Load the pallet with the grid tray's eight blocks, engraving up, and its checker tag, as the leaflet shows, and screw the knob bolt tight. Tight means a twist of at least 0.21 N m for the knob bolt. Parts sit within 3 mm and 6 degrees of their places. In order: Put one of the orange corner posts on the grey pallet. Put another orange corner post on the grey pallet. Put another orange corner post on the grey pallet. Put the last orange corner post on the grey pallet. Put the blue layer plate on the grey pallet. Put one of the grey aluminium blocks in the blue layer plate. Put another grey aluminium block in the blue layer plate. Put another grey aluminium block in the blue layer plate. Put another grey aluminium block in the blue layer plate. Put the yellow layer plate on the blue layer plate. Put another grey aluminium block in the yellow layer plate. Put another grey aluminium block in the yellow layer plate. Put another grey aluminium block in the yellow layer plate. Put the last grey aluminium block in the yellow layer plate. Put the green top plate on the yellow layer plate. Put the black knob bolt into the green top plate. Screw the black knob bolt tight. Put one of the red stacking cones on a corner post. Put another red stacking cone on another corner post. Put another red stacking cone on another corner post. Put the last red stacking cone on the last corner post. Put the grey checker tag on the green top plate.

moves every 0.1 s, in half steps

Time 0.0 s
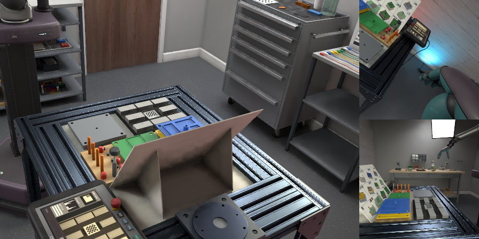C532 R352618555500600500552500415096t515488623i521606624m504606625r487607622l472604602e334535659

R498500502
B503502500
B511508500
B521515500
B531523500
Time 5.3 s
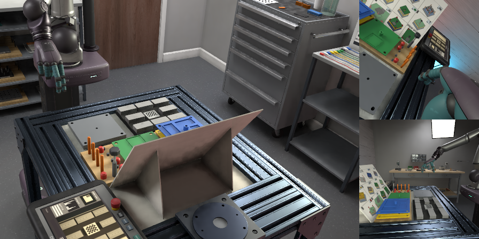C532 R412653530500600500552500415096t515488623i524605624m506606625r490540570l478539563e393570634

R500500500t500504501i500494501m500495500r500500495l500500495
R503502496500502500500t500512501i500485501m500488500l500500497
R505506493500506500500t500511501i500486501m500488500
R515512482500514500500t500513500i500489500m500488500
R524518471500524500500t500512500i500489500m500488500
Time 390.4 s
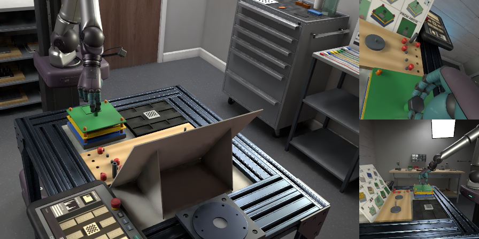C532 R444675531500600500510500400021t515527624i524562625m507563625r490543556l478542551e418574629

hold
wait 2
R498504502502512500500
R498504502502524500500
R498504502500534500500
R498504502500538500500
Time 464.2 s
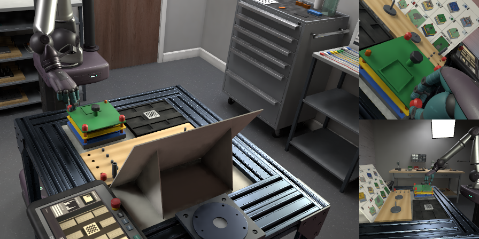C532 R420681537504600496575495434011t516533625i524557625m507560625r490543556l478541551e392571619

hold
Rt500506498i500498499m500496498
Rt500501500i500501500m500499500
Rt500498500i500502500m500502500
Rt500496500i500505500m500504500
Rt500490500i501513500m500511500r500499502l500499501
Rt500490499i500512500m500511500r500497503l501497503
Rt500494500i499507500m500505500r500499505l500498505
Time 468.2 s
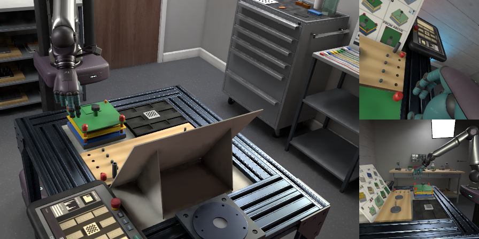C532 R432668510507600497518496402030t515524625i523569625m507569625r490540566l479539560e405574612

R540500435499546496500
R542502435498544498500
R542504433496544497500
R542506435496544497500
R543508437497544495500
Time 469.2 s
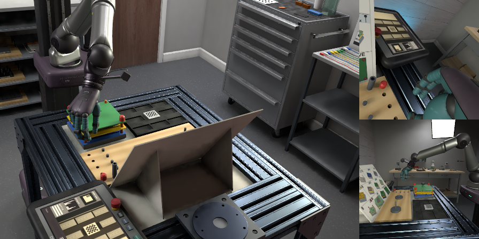C532 R449671484509599492461496408030t515524625i523569625m507569625r490540566l479539560e442595598

R536512443498532498500
R533514450498524498500
R530518458498516498500
R525522463
R523524467
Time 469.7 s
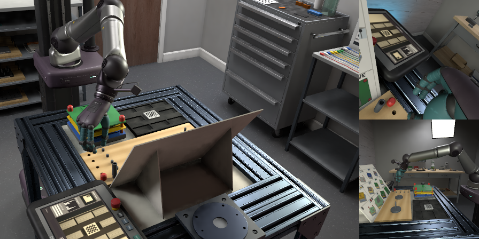C532 R456674473508599490444496417030t515524625i523569625m507569625r490540566l479539560e449609588

R520526471
R518526476
R513524482
R508520487
R503516492
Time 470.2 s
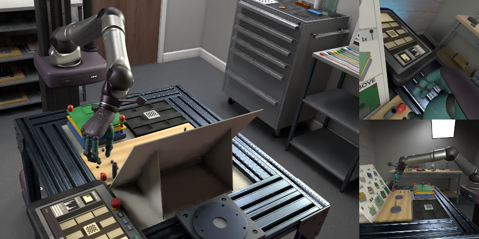C532 R460680468508599489443496418030t515524625i523569625m507569625r490540566l479539560e449615583

R501512496
hold
hold
hold
hold
R498502500
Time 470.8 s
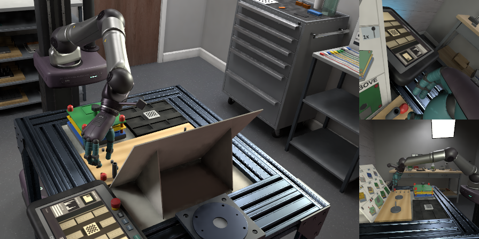C532 R461681467508599489443496418030t515524625i523569625m507569625r490540566l479539560e450616582

R498504500
R500512500
R500518500
R498522500
R496524499
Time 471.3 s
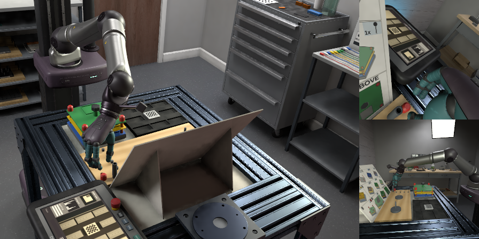C532 R461684467508599489443496418030t515524625i523569625m507569625r490540566l479539560e450618582

R496526499
R496528497
R498526498
R499524496
R501520496
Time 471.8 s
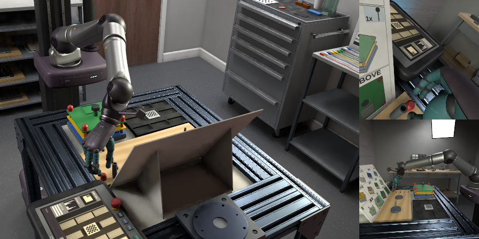C532 R461689466508599489443496418030t515524625i523569625m507569625r490540566l479539560e451620581

R501518496
R500518498
R498518500
R498516500
R498512500
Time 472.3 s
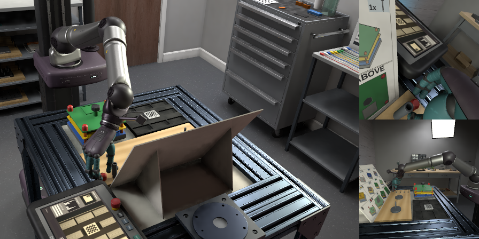C532 R461694465508599489443496418030t515524625i523569625m507569625r490540566l479539560e451622580

R498508500
R498504502
R498502502
hold
hold
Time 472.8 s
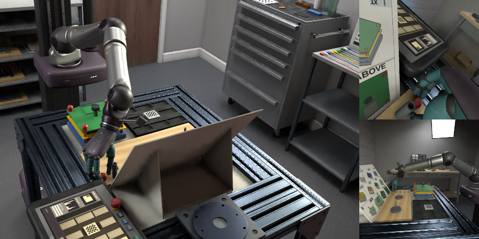C532 R461695465508599489443496418030t515524625i523569625m507569625r490540566l479539560e451623580

Rt500506500i500495500m500496500
hold
Rt500506500i500495500m500495500
Rt500505500i500495500m500495500
Rt500505500i500495500
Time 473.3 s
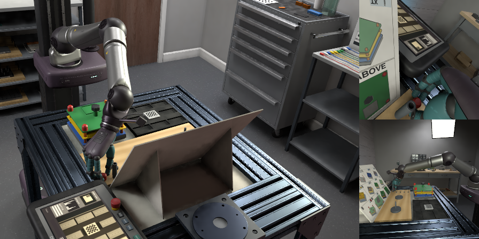C532 R461695465508599489443496418016t515532625i523562626m507563625r490540566l479539560e451623580

Rt500505500i500495500m500495500
Rt500501499i500499499m500495500
Rt500503499i500498499m499500500
Rt501508498i500497499m499499499r500500499l500500499
Rt501513497i499495499m500498498r500500497l500500498
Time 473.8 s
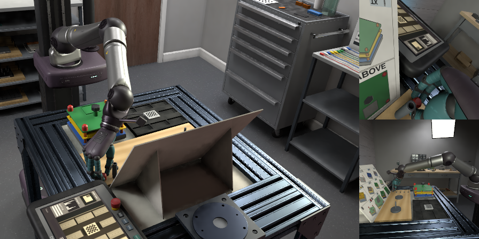C532 R461695465508599489443496418013t515534625i524561625m506561625r490540566l479539559e451623580

Rt502514496i499493498m500495497l501500497
Rt501512497r500500497
Ri499492498m500494498r500500497l501500497
Rr500500497
Rt501511496r500500497l500500497
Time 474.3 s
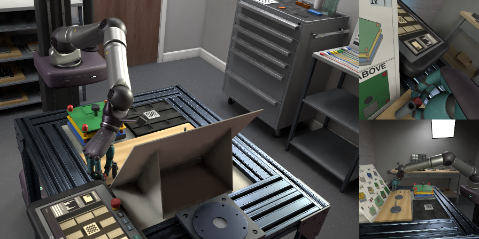C532 R461695465508599489443496418011t514535625i524560626m507561625r490540561l480539555e451623580

hold
Rt502512496i498494498r500500497l500500498
hold
R498496502
R498494502r499501498l500501499
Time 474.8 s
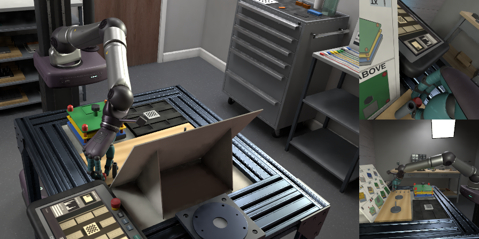C532 R461695465508599489443496418011t515534624i524560626m507561625r491540558l479539553e451623580

R498488502
R496484501
R495478503
R493474505r500502499l500501499
R493472509
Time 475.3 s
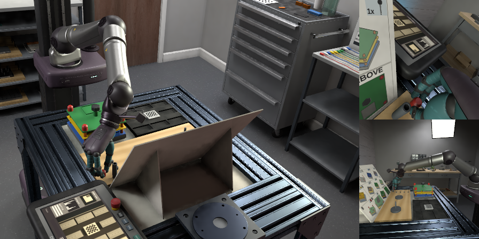C532 R461691466508599489443496418011t515534624i524560626m507561625r490542556l479540551e451621580

R492468513
R492466515
R492464517
R492468517
R492468513
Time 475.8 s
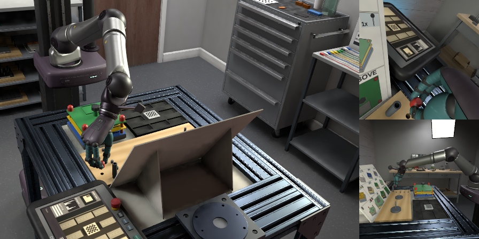C532 R460685469508599489443496418011t515534624i524560626m507561625r490542556l478541551e451616583

R492476511
R495482507
hold
R497496504
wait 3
R497496504
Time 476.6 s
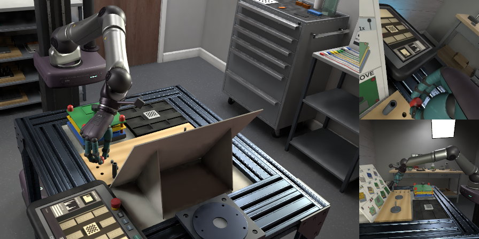C532 R459682470508599489443496418011t515534624i524560626m507561625r490542556l478541551e450614585

R497490508
R495482518
R496474528
R497464538
R495460546
